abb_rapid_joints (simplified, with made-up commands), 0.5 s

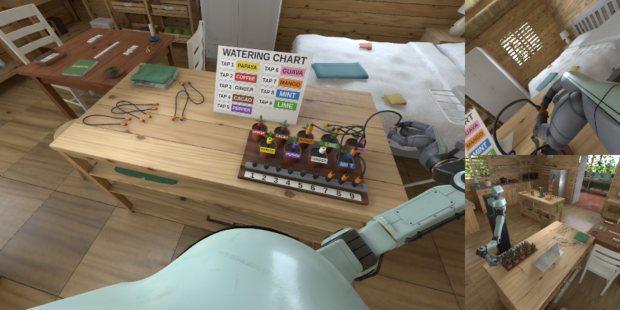R joints 53 43 73 68 -75 22, 695 -400 998, 60 76 -26, 79 -62 0, 0, tips 23 42 128, 26 68 130, 8 54 76, -14 52 67. Torso joints 483. Base. Camera 102 18 1455, 59 15 -79, 25 -97 0
MoveAbsJ [53.0,42.9,72.8,68.5,-75.0,21.8], v10, fine, tool0;
g_MoveTo 0.2;
Set_thumb [22.9,41.7,128.3];
Set_index [25.9,67.8,130.4];
Set_middle [8.1,54.2,75.6];
Set_ring [-13.6,52.3,67.2];
Set_torso [482.7];
Set_base [0.0,0.0,0.0];

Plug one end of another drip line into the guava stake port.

MoveAbsJ [51.1,36.3,80.9,69.6,-76.6,22.5], v150, fine, tool0;
Set_thumb [25.9,60.2,118.6];
Set_index [28.6,49.1,118.6];
Set_middle [8.2,54.1,75.7];
Set_ring [-13.6,52.2,67.3];
